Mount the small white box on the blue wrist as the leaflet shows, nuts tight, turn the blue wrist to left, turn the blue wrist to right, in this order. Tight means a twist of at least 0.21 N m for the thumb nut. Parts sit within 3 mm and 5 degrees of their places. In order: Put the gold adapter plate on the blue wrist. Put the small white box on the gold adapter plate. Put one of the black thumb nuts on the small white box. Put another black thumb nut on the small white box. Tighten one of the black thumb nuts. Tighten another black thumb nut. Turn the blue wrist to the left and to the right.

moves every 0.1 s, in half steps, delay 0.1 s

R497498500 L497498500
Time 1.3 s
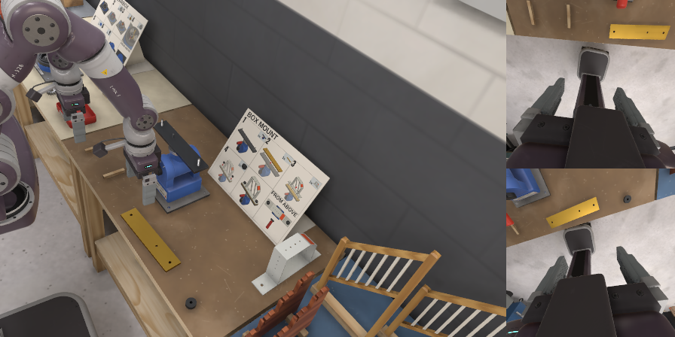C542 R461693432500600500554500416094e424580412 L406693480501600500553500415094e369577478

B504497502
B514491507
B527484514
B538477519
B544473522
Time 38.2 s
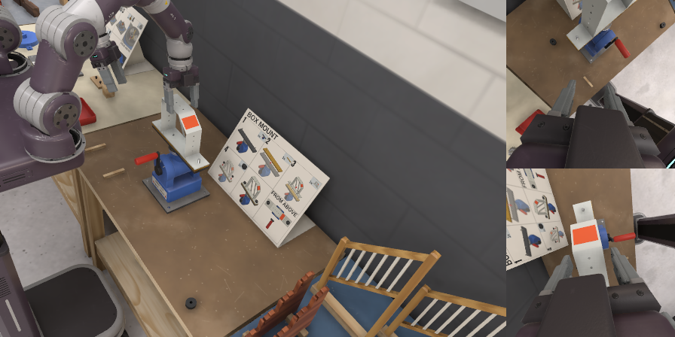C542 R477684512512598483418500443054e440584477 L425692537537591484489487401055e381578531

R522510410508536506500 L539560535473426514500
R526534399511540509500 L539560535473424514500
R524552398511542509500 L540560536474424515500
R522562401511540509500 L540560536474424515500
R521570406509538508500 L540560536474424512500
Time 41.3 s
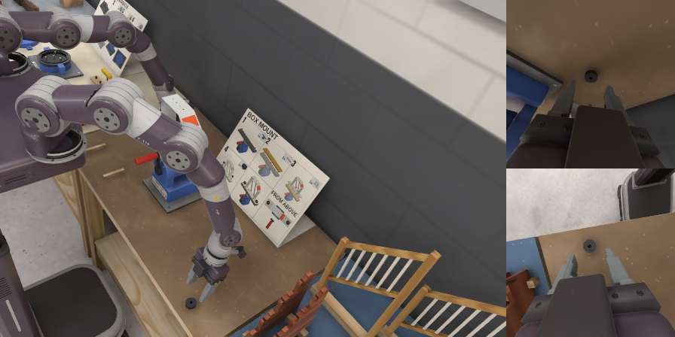C542 R505762405476595480437500577054e485647423 L469762571529595490533500594055e418650555

hold
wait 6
R495510496 L500510500
R494524492 L504524498
R490538490 L511538496
R487546487 L514548496
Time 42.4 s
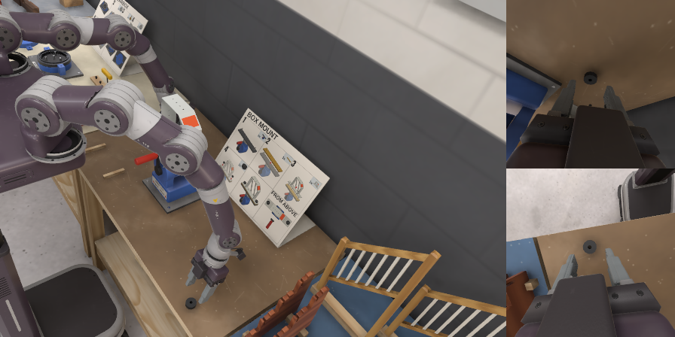C542 R504766404476595480437500577054e484652422 L471766571529595490533500594055e418657554

R486542489 L511546496
R488532493 L508536496
R490520497 L504522498
R494510498500500497500 L501510498
hold
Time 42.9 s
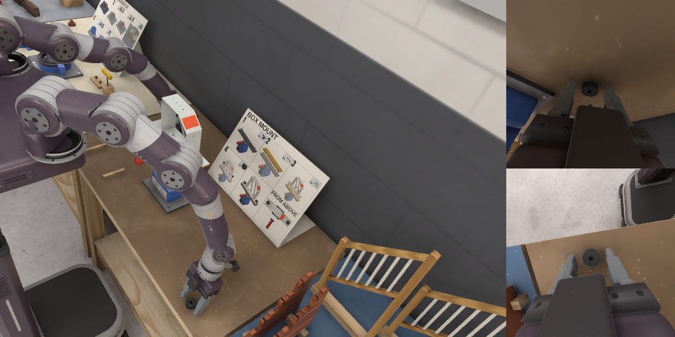C542 R502775402476595480437500577054e483660421 L474776570529595490533500594055e415671550

L497498500
hold
R497498500500500500460 L497498500500500500460
R497498500500500500460 L497498500500500500460
R497498500500500500460 L497498500500500500460
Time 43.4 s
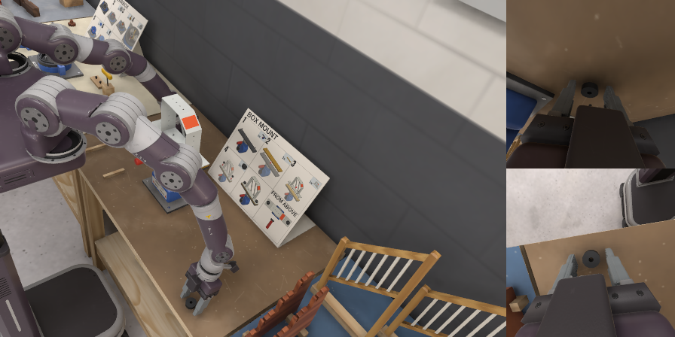C542 R502776402476595480437500577031e483660421 L474776570529595490533500594030e415672550

R497498500500500500490
R497498500500500500490 L496498499
R497498500500500500490
hold
hold
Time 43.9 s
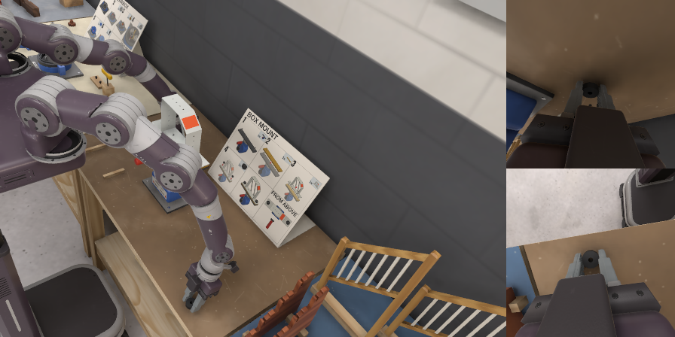C542 R502776402476595480437500577030e483660421 L474776570529595490533500594029e415672550

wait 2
R497488503501498498500 L498488499
R498480506503494500500 L497474497502502501500
R497470513506482502500 L494452498509504505500
R496460520512466502500 L491432495515508510500
R497456532518450500500 L491408492520514514500
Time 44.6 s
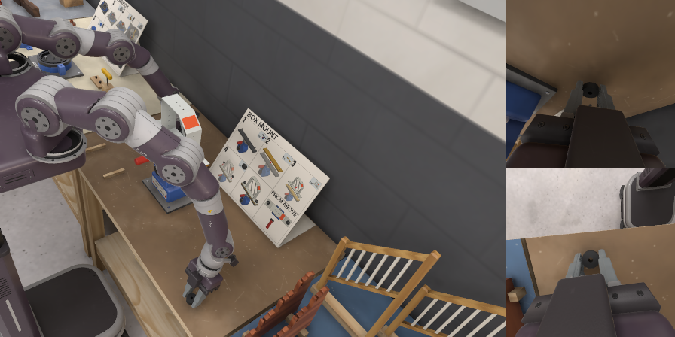C542 R502770404479596481426496567030e484652422 L474767569526597495536495593029e420657550

R496456543524438499500 L489392488520518517500
R497456551528430500500 L488382483517520517500
R497458554531426500500 L487382479514520514500
R496460556530424499500 L488382474507522511500
R496460556525422498500 L484384466499524507500
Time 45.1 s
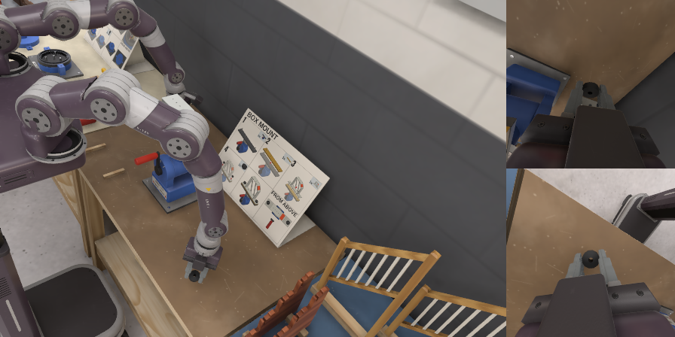C542 R501759418488599495401488505030e485637425 L471736564515599506553487584029e423624543

R494458557521420497500 L477392453490526502500
R493458556515420497500 L469402443483526499500
R494458555511418496500 L459416433475526495500
R494458555510416498500 L453436425472526493500
R494460555507418498500 L455460432475522492500
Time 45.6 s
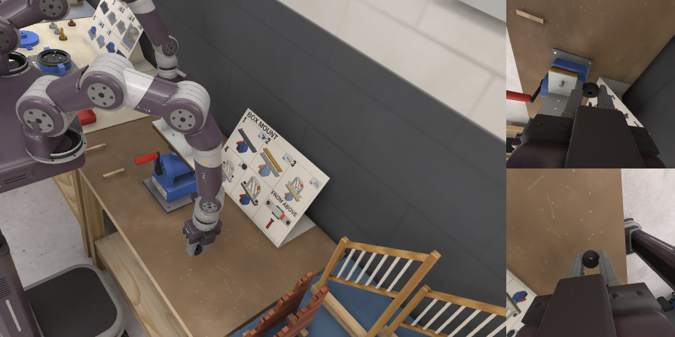C542 R500748433492600500426494432030e483624434 L463712548517598487572496569029e414600539

R496460556504418498500 L464482447481518495500
R496458556506418499500 L477500465487512497500
R496458556506418499500 L487508481494506498500
R496460556507418498500 L491510492
R494460555507418498500 L494506498
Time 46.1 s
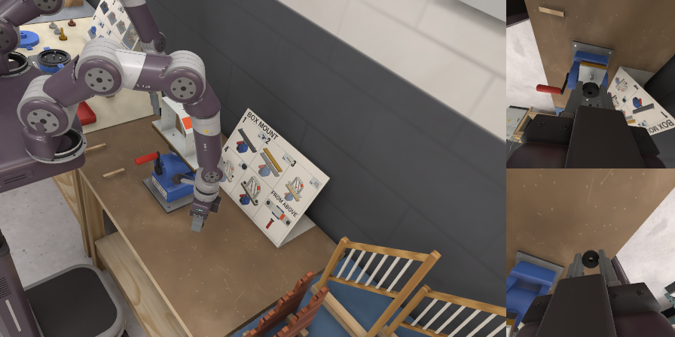C542 R499737449495600499497499400030e479614446 L457712539518595477578500562029e413597538

R492458553507418498500 L497502500
R493458556508418499500 L497500500
R493458559513420500500
R494460557516420500500
R493460559518420500500
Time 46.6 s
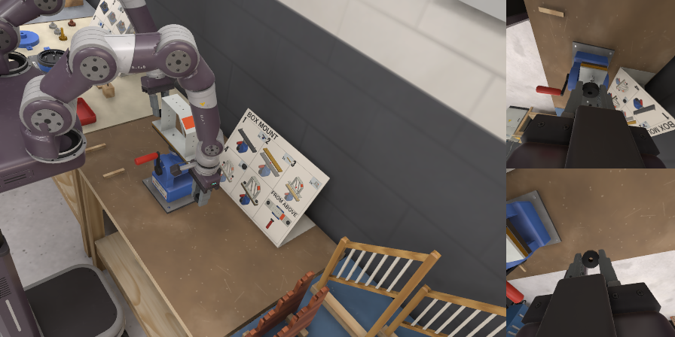C542 R498726464495600505568507427030e473605454 L457712539519595477578500562029e413598538

R493460559521420499500
R490460559524420499500
R490462559525422498500
R490462559524422496500
R489464558522422495500
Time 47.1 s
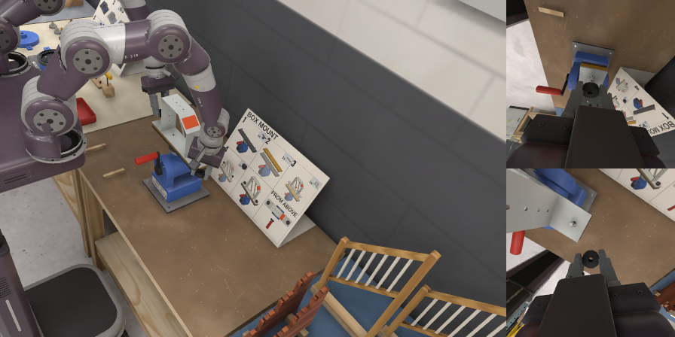C542 R496716481488598519599513497030e468601458 L457712539519595477578500562029e413598538

R491466558522424492500
R492470553520428491500
R493478543516438493500
R492490532511452493500
R495502519507470495500e507504514 Le500502503
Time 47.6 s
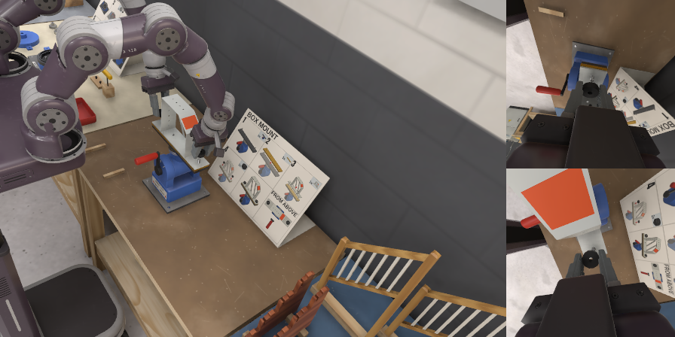C542 R494710494481595524582502557030e466600462 L457712539519595477578500562029e413598538

R496508507505486497500
R497510503
R497508500
hold
hold
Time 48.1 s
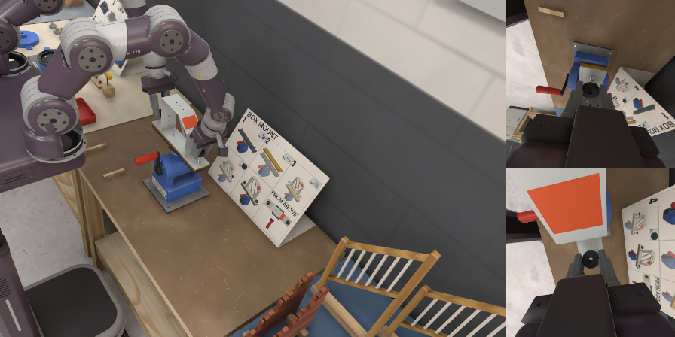C542 R494712495481595525578500562030e467602463 L457712539519595477578500562029e413598538

hold
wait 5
R497500500 L498500499
R498502499 L498502499
R498506499 L500506500
R498510499 L500508500498502499500
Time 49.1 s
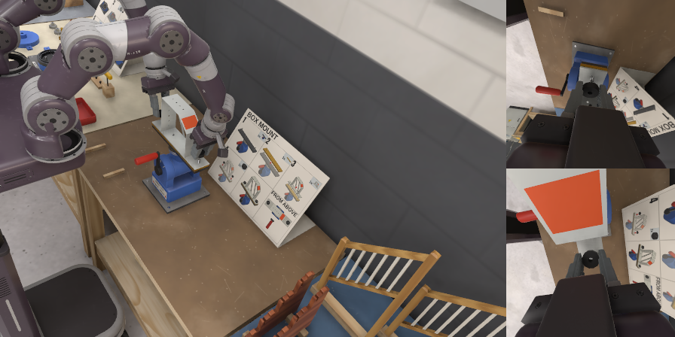C542 R494713495481595525578500562030e467602463 L458713539519595477578500562029e414599538

R498510499 L500510500
R498510499 L500512500501500498500
R498510499 L497510500
R497508497 L496508499
R496504499 L497504500
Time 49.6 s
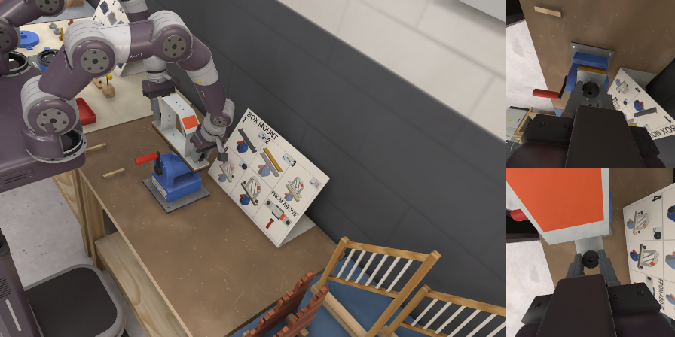C542 R494716495481595525578500562030e469605464 L458717539519595477578500562029e415601539

R497502500 L498502499
hold
L497500500
hold
hold
R496502499500498500504 L497502500500500500504
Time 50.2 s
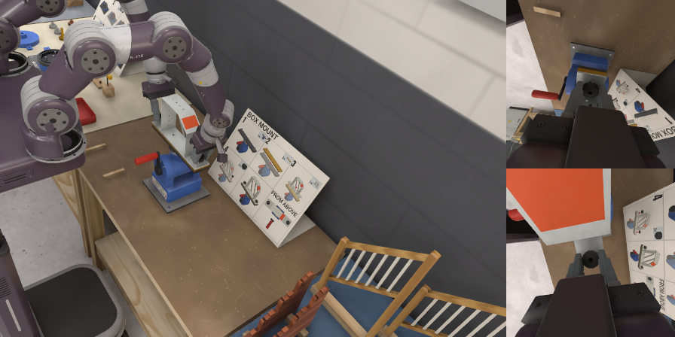C542 R494717495481595525578500562030e469605464 L458717539519595477578500562029e415602539

R496506499499506502500 L497506500501506498500
R498504499491546511500 L498504499506536489500
R498498499482586522500 L498500499512566482500
R497496500477602528504 L497500500515580479500
R497498500476606529500 L500500500516584477500
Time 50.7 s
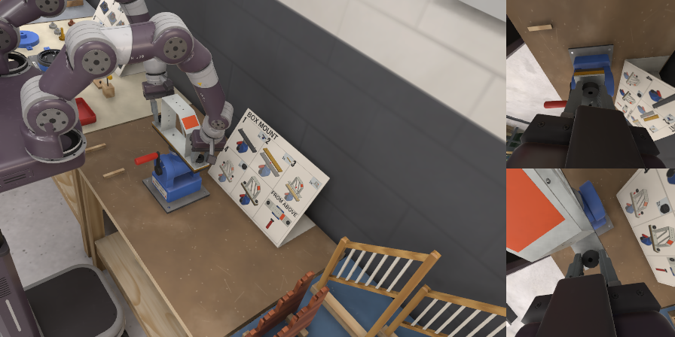C542 R494718494481595525598516512031e470605464 L458718539519595475596487524030e416603539

R498498499477608528500 L500498500516582477504
R498498499479608529500 L500498500518582476500
R497498500479606529500 L500498500518582476504
R498498499479606529500 L498498499518582476500
R498498499480606528500 L498498499516582477500
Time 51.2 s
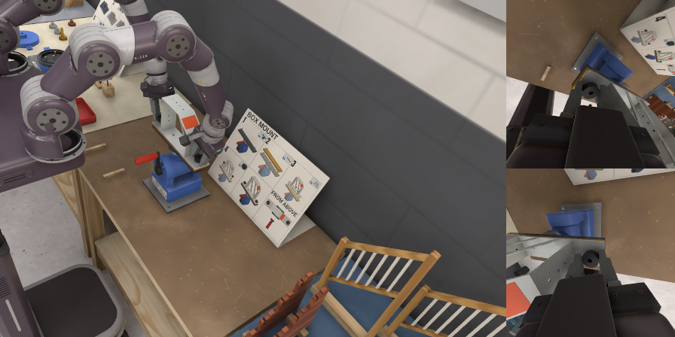C542 R494718495481595524553531421031e471605465 L458718539519595476579471446031e415603539

R498498499478608526500 L497498500516582477500
R498498499478608526500 L497498500516582477500
R498498499478606526500 L497498500518582478500
R498498499477606528500 L497498500518582478500
R498500499477608528500 L497498500518582478500
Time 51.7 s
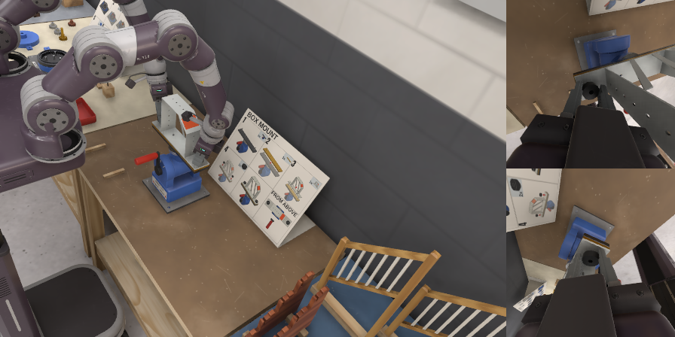C542 R494717495481595525452512413030e472604465 L458718539520595476510473404031e414604539

R498500499478608526500 L497498500519582480500
R498500499478606526504 L497498500519582480500
R498498499478606526500e502502501 L497498500519582477500e504500501
R498498499477608528500 L497500500516582477500
R497498500477608528504 L497500500518582478500
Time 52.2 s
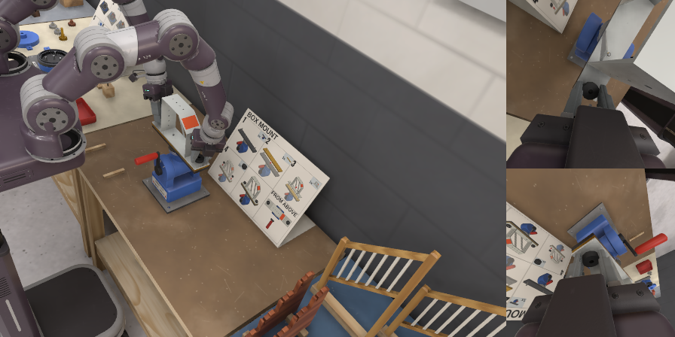C542 R494718494482595525402482498031e472604465 L458718539520595476435495425030e414603539

R497498500479608529500 L499500502518582478504
R497498500479608529500 L499498502518584478500
R498498499479606529504 L499498502519582477500
R498498499480606528500 L499498502518580476500
R498498499480600525510 L499498502516578477510
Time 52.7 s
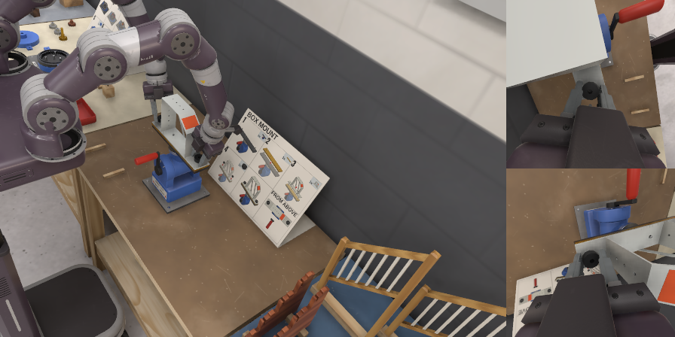C542 R494718495481595525456469584031e473603466 L458719539519595476402518494031e413605538

R498498499486562514500 L499498502511548486500
R497498500495520503500 L498498499504514495500
R497498500500504500500
R497498500500500500500
hold
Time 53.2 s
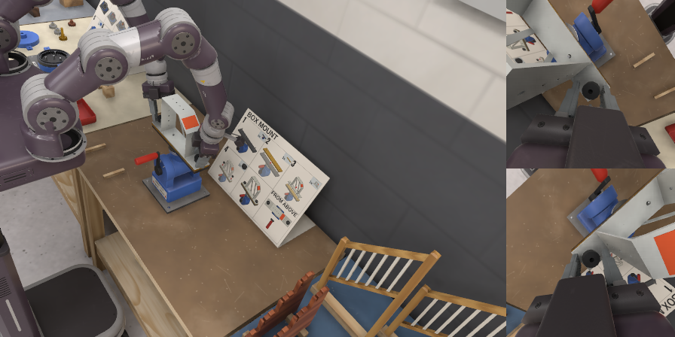C542 R494718494482595524483472595041e473603466 L458718539519595476404524516041e413605538

L497498500
hold
hold
R497498500510454488500 L494498501491454511500
R496498499519406477500 L494498501481408523500
R496498499520390472500 L494498501478392526500
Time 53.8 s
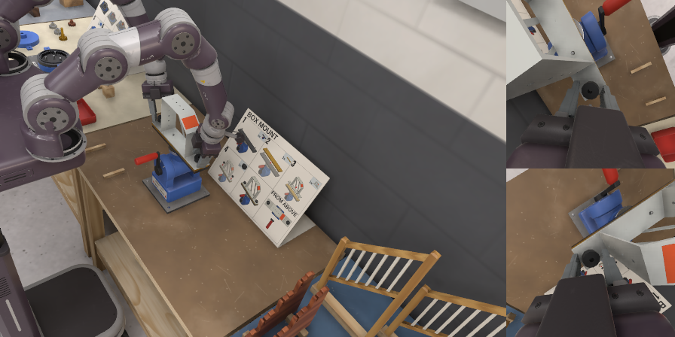C542 R494718494481595524449469580041e473603466 L458718539520595476403515481041e413604538

R497498500523392472500 L496500499479390529500
R497498500523392472500 L497498500479390529500
R497498500523390472500 L498498499477392528500
R497498500523390472500 L498498499477392528500
R496498499521390471500 L497500500477390528500
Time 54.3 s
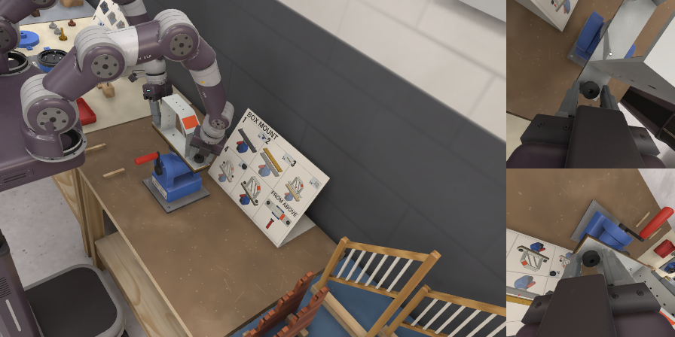C542 R494718495481595525402484488041e472604465 L458718539519595476469483406041e414603539

R497498500521390471500 L496500499479390529500
R497498500522390474500 L497498500479390529500
R498498499522392474500 L497498500477392528500
R497498497523392472500 L497498500478392526500
R496498499523390472500 L498498499478390526500
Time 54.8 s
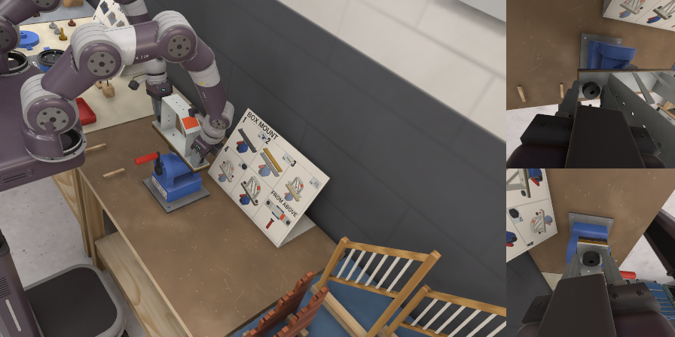C542 R494718495481595525463516409041e471605465 L458718539519595476570470435041e415603539

R497498500521390471500e506498505 L497498497477390528500e500502500
R497498500521392471500 L497498500477392528500
R497498500520392472500 L497498500479392529500
R497498500520390472500 L497498500479390529500
R496498499523390472500 L497498500477390528500
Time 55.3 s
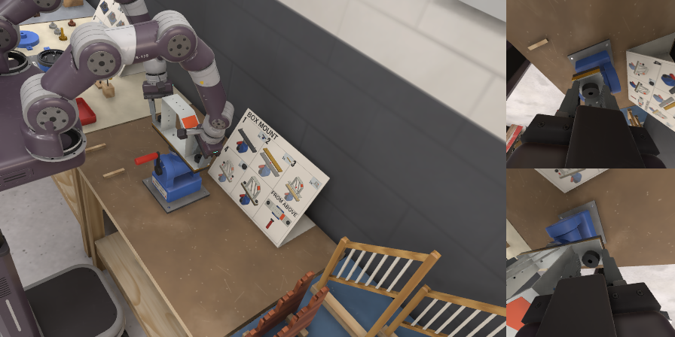C542 R494718495481595524565531430041e471605465 L458718539519595476593491536041e415603539

R496498499523390472500 L497498500478390526500
R498498499521390471500 L497498497480390528500
R498498499521390471500 L497500497479390529500
R497498500521390471500 L499498502477390528500
R497498500523390472500 L497498500477390528500
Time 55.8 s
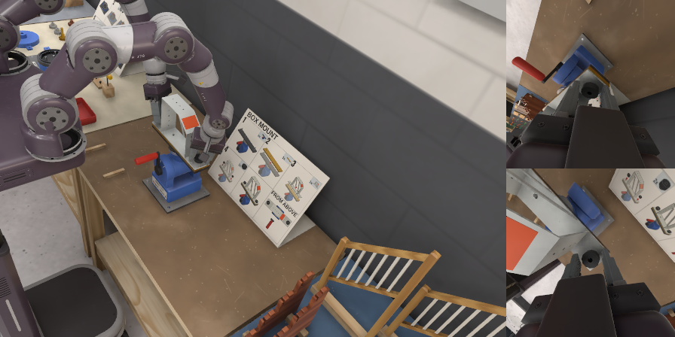C542 R494718495481595524595511529041e469606464 L458718539519595475514522597041e416603540

R497498500523390472500 L497498500479390529500
R496498499521390471500 L497498500480390528500
R498498499520398472494 L498498499481398526494
R498498499513438485500 L497498497487438515500
R497498500504480495494 L496500499496478505494
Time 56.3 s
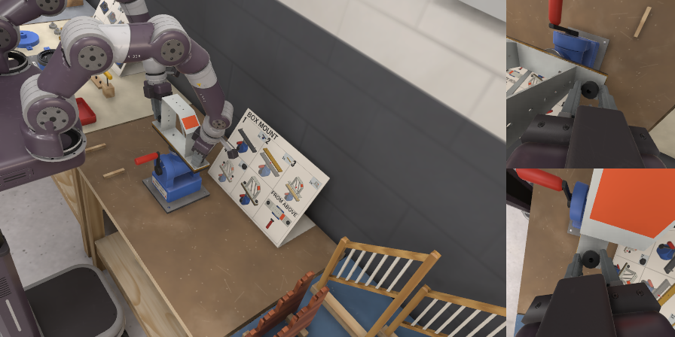C542 R494718495481595524535483592035e468607463 L458718539520595476429531563035e416602540

R497498500
R497498500500500500494 L497500500500502500494
hold
hold
hold
R497498500491548511500 L497500500510546488500
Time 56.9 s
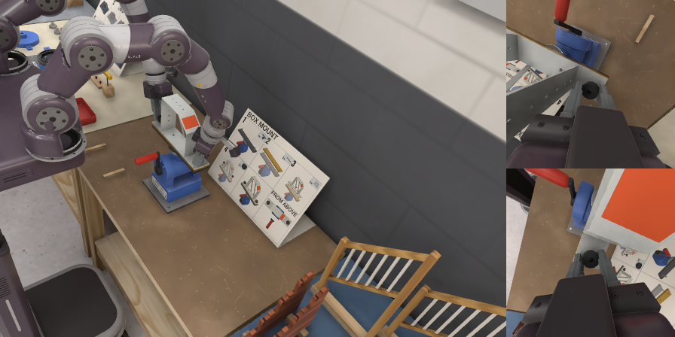C542 R494718495481595524534483593030e468607463 L458718539520595476428531562031e416602540

R497498500481596523500 L497500500520594475500
R497498500477610528500 L497500500521610471500
R497498500477608528504 L497500500521610471500
R497498500477610528500 L497500500521610471500
R497496500477610531500 L497500500523610472500
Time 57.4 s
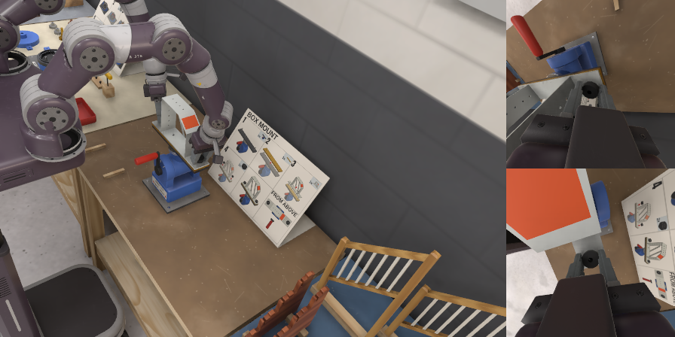C542 R494718494482595524594509532030e469606464 L458718539520595476510523597031e415603540

R497496500477610531500 L497498500523610472500
R497498500479610529504 L497498500521610471504
R497498500479610529500 L497498500521610471500
R497498500480610530500 L497498500521610471504
R497498500479610529500 L497498500523610469500
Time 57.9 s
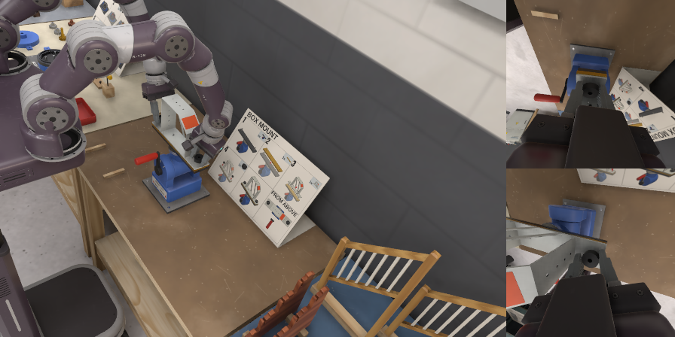C542 R494718495481595524567530432031e470605465 L458719539519595476592492539030e415604539

R498498499478610526500 L496498499523610469504
R498498499478610526500 L496496499523610469500
R498498499477612528500 L496496499523610469504
R498498499477610528500 L494498501521610471500
R498500499477610528500 L494498501521610471500
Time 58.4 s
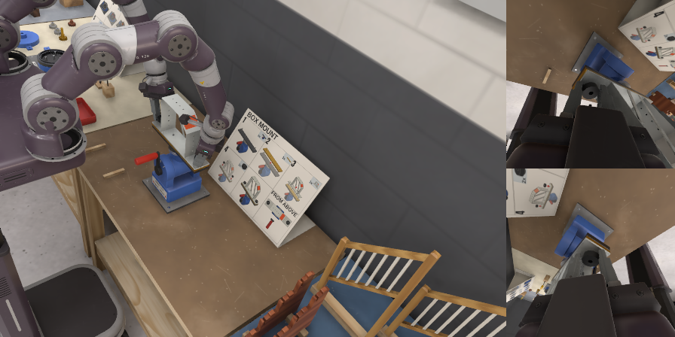C542 R494718495481595524465517408031e472604465 L458719539519595476572470437031e413604538

R497498500478610526500 L494498501523610472500
R497498500477612528500 L494498501523610472500
R497498500477612528504 L494498501523610472500
R497498500477610528500 L494498501523610472500
R497498500479610529504 L496498502524610471500
